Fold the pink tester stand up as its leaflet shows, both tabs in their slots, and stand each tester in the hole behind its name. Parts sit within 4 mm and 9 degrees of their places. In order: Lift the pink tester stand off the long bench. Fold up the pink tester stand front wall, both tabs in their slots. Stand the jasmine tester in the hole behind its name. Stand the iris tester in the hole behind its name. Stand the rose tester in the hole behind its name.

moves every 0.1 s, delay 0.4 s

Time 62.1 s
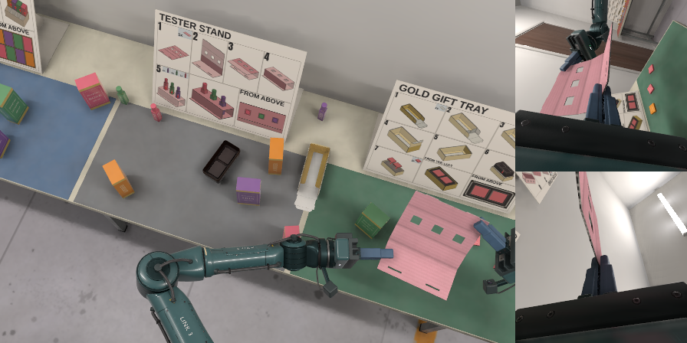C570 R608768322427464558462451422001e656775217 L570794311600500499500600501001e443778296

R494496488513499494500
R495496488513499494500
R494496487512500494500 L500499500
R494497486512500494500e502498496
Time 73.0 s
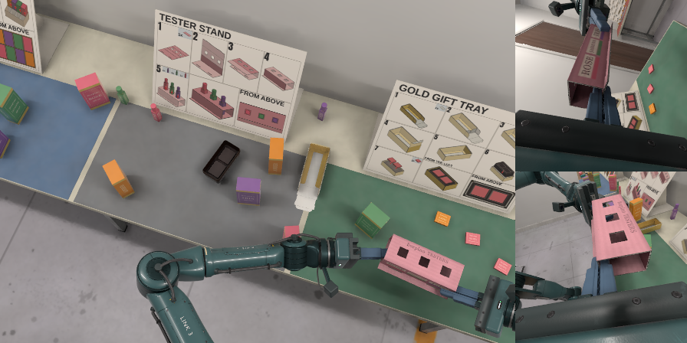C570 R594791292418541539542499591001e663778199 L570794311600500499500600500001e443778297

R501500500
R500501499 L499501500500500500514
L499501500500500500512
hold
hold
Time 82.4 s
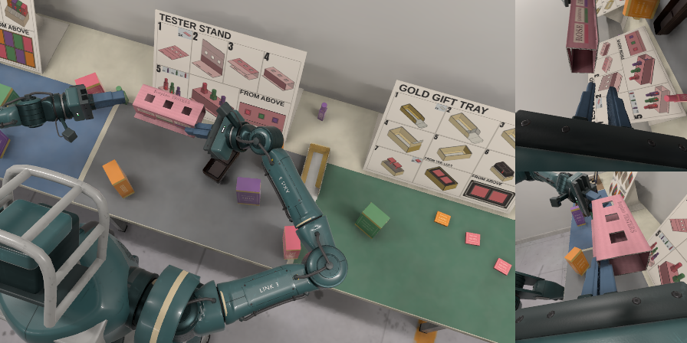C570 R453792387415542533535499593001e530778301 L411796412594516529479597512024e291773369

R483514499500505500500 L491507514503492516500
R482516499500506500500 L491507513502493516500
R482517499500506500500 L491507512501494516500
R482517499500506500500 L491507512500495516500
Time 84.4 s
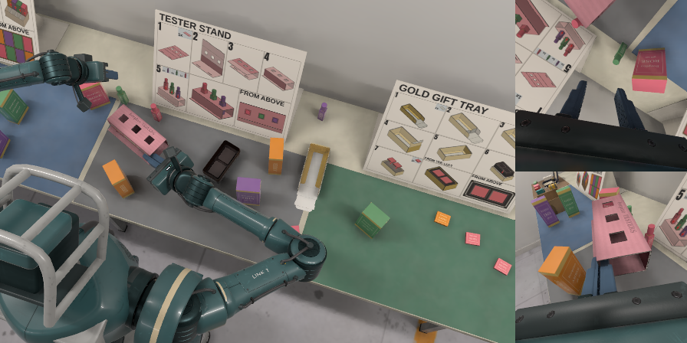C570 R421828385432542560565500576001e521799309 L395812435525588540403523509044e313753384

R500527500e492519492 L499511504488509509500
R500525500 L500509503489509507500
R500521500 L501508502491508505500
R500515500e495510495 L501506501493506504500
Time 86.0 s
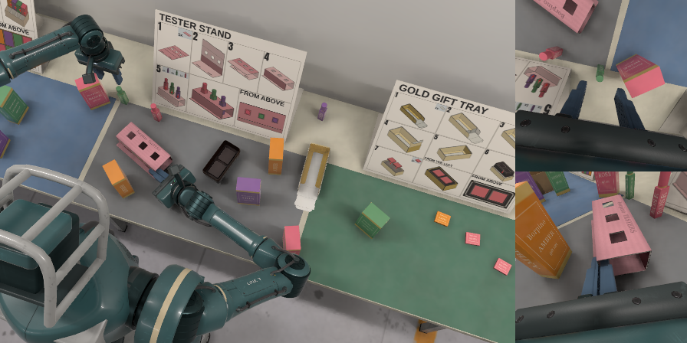C570 R420855385432542561566499575001e514817303 L394822439500600500406500533044e336757393

R500501500
hold
hold
R500499500500500500514
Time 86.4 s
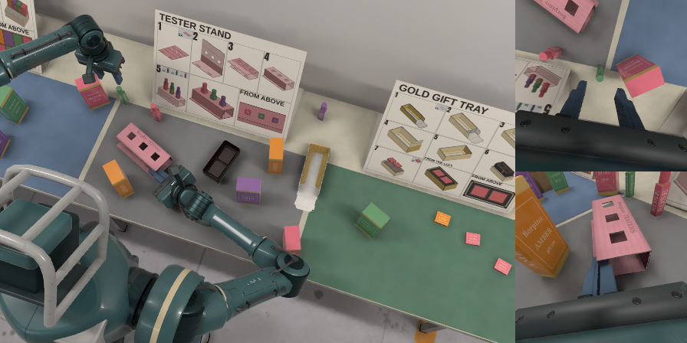C570 R420856385432542560566499575001e513817304 L394822439500600500406500533044e336757393

R500499500500500500512
hold
hold
hold
hold
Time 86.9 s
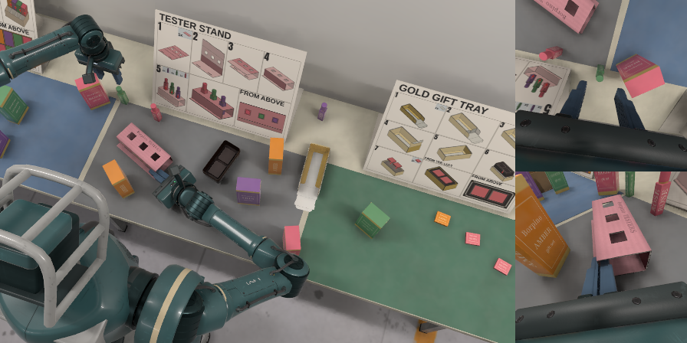C570 R420856385432542560566499575001e513818303 L394822439500600500406500533044e336757393

hold
hold
hold
R501500498
R503498497
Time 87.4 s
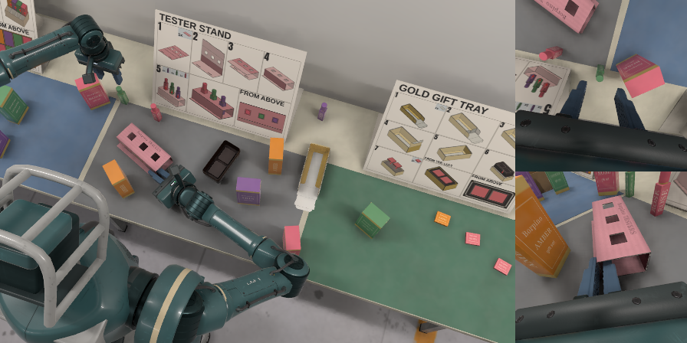C570 R420856385432542561566499575013e513817303 L394822439500600500406500533044e336757393

R506497495
R508496493
R508496492
R508495493
R508494493
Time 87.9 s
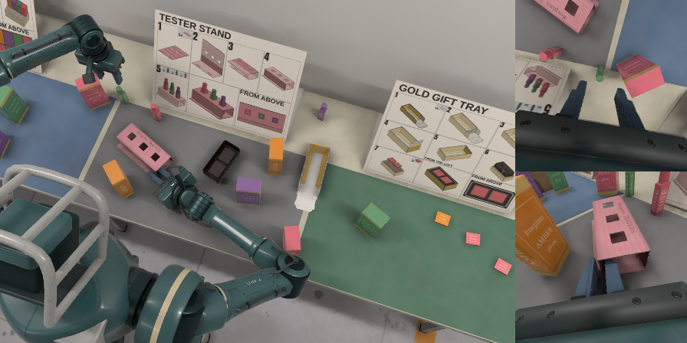C570 R421856384432542561566499575013e514817303 L394822439500600500406500533044e336757393

R508494493
R506496494
R505497496
hold
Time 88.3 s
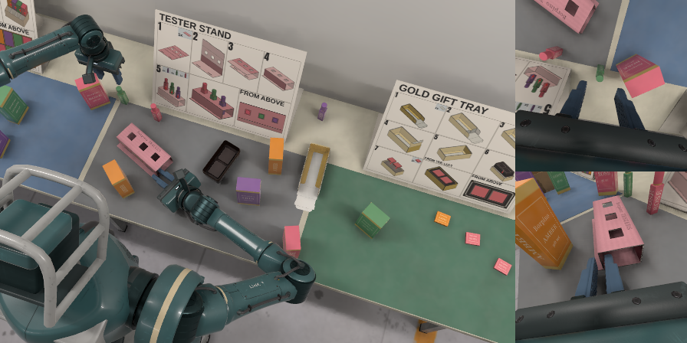C570 R424854381432542561566499575013e517815299 L394822439500600500406500533044e336757393

hold
hold
R500495500
R501490499
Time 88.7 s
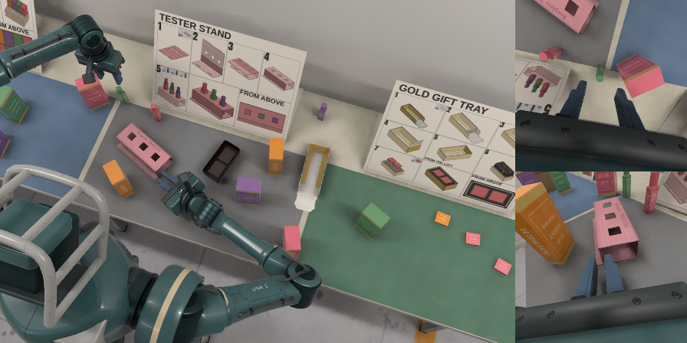C570 R427852379432542561566499575013e519812297 L394822439500600500406500533044e336757393

R502483499499501500500
R504477499
R508470499500502500500
R512466499500503500524
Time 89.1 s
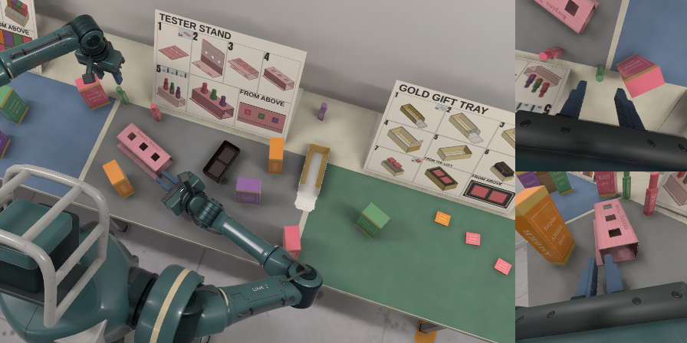C570 R427850378432542561566499575013e520812297 L394822439500600500406500533044e336757393

R515465499499504499500e512478495
R519466500498505499500
R523469500498506500500
R526472501498506500500
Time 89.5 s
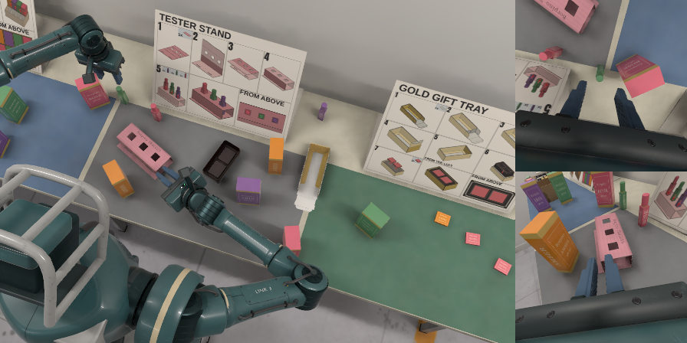C570 R430839378434542562568499573013e522808295 L394822439500600500406500533044e336757393

R527474503498507499500
R529475505498508499500
R531478505498508499500
R534481505498509499500
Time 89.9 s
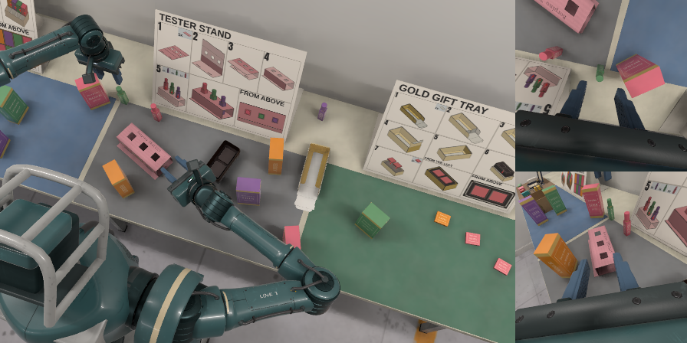C570 R439825378439544566574501567037e528798292 L394822439500600500406500533044e336757393

R536483506498510499500
R538484507498510499500
R540486507497510499500e503484485
R540488507497510499500
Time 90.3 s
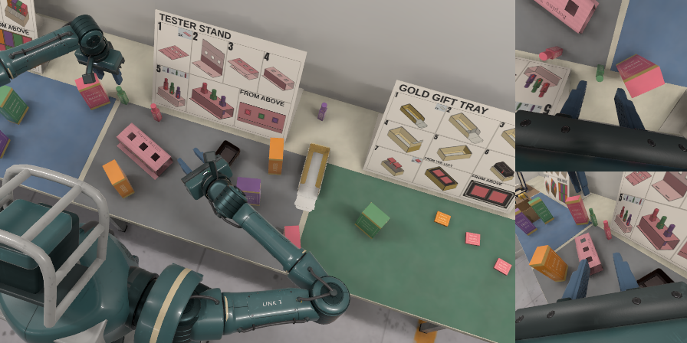C570 R453814379448547571581501558037e531789285 L394822439500600500406500533044e336757393

R542491509498510499500
R542493510498510499500
R541496510497510498500
R541498511497511498500
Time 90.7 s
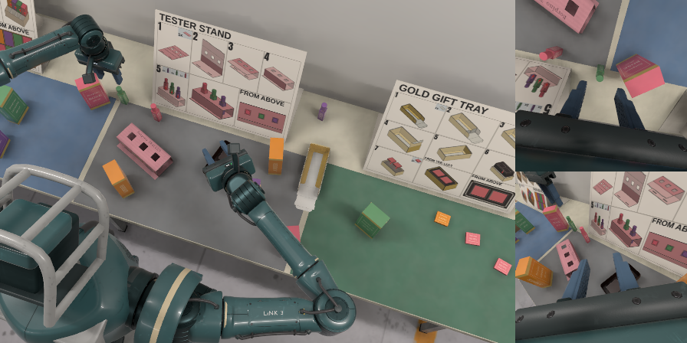C570 R470807382460551576589502545037e533783278 L394822439500600500406500533044e336756393

R542501513498511499500
R540503513498510499500 L500500500500500500487
R540505514497509499500 L500501500
R540506515498509499500 L500503501
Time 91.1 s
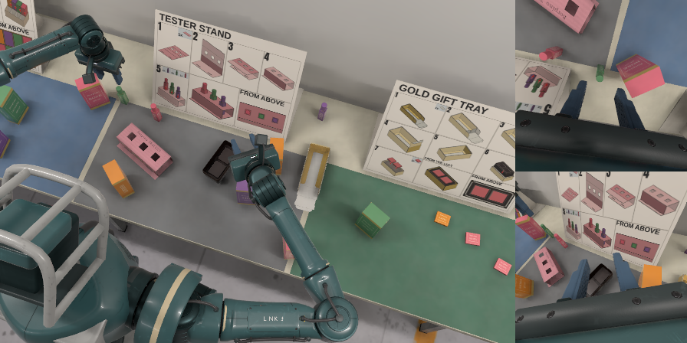C570 R488805387474555579595502530037e533779274 L394822439500600500406500533044e336756393

R539509516498508499500 L499506501
R537511517498508499500e500500512 L500507501
R534512518498507499500 L500509502500499500500
R533512520499506499500 L500511502
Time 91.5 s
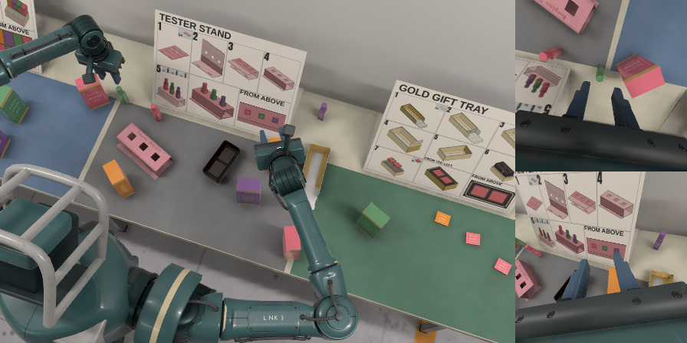C570 R506806393486558580599502516037e533779275 L394823439500600500406500533031e336756393

R531516520499505499500 L501512502
R528519520499504499500 L502513502
R525521521499503499500 L501512502
R522523522500503500500 L500512503501499500500e504503501
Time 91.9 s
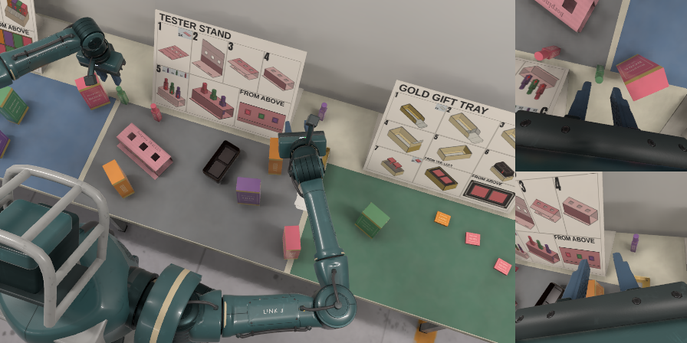C570 R522811400495561579600501505037e533780281 L394826440500600500405500532031e337758393

R519525523 L500513503
R517525523 L501511502
R513523521 L502510501
R508520517 L502508501
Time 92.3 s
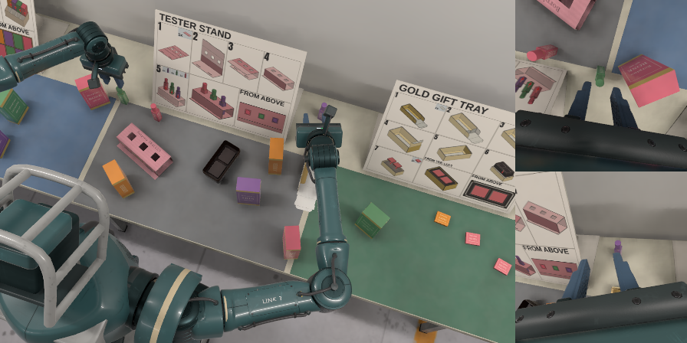C570 R534820410500562579600500500037e532784290 L395832441500600500405500532031e338761394

R504513512 L501505501
R502508508 L500503500
R501504504 L499502500
R500502501
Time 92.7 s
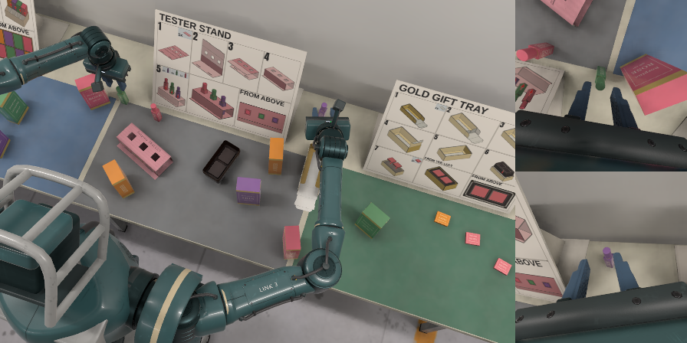C570 R541831419501562579600501499037e528790301 L395837442500600500405500531031e339763394

hold
hold
R501501501500500500496 L501502500499499501503
R501502502 L501504500
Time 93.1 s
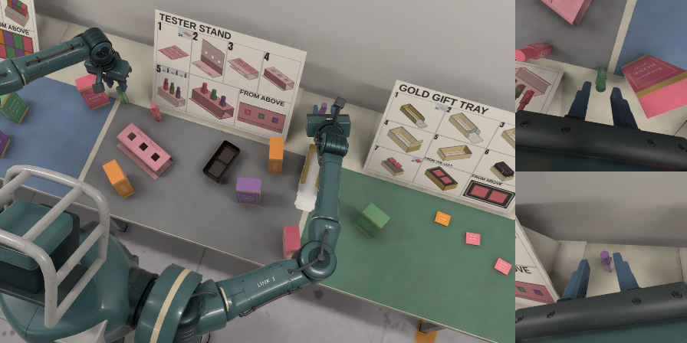C570 R542834422501561579600501499037e525792306 L395838442500600500405500531031e340764394

R500504503 L501504499500500500495
R500505504 L500503500
R500506505 L500505500
R501508507500500499500 L501507500
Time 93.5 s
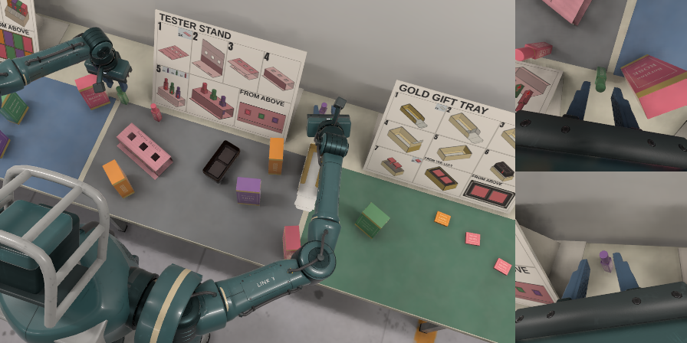C570 R542834422501561579600500498033e525792306 L395838442499600500405500530034e340764395

R501508507 L501509500
R501508507 L500510500
R502508507 L500510500
R501508508 L501509500
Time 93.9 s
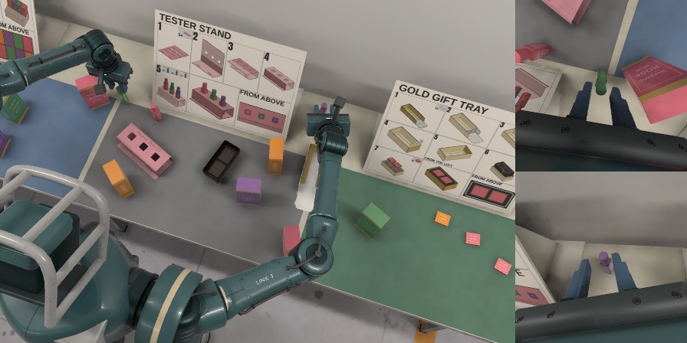C570 R542837424501561579600500499033e524793308 L395841442500600500405500530029e341765395

R501507507 L501509500
R500506505 L500508500
R500504503 L499505500
R501503502 L499503500
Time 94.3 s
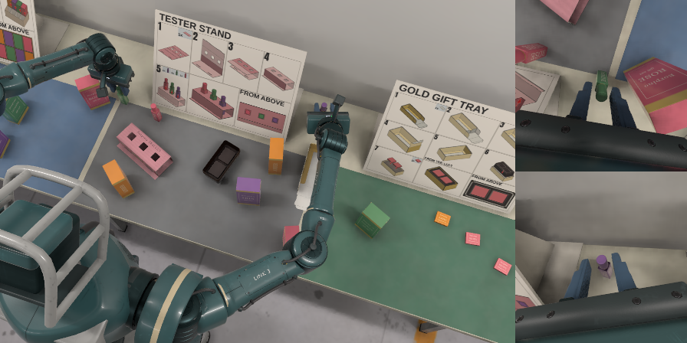C570 R543840428501561579600500499033e521795312 L395845442500600500405500530029e341768395

hold
hold
hold
R501500500500500500497 L500500500500500500497
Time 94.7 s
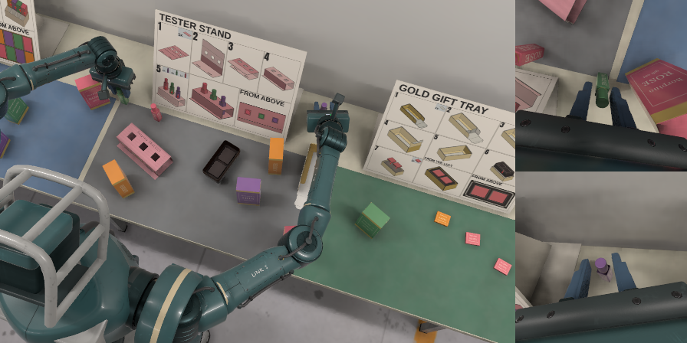C570 R543842430501561579600500499033e519796316 L395848442500600500405500530029e342769395

L500500500500500500497
R500500500500500500497
L500500500500500500497
R500500500500500500497
L500500500500500500497
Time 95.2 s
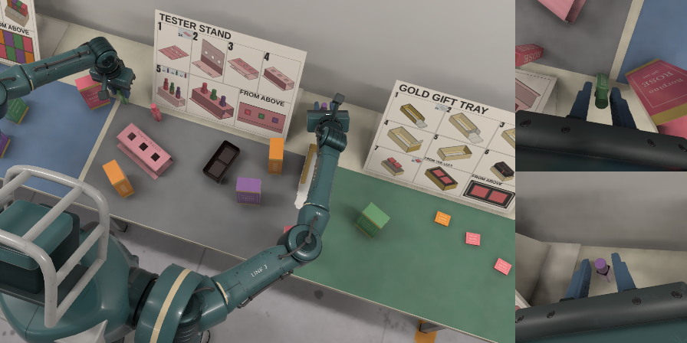C570 R543843430501561579600500499030e518797316 L395848442500600500405500530029e342770395

R500500500500500500497
L500500500500500500497
R500500500500500500497
L500500500500500500497
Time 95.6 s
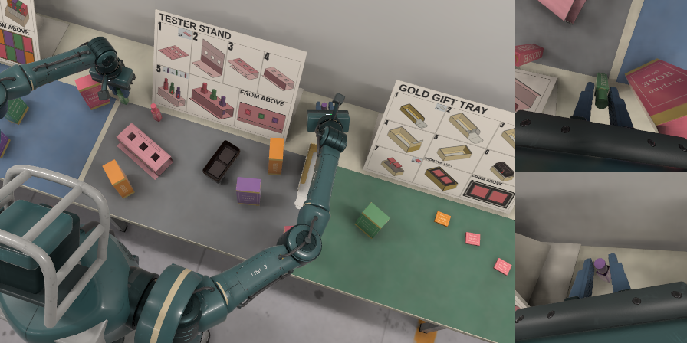C570 R543843430501561579600500499024e518797316 L395848442500600500405500530023e342770395

R500500500500500500497
L500500500500500500497
R499500500500500500497 L500500500500500500497
L500500500500500500497
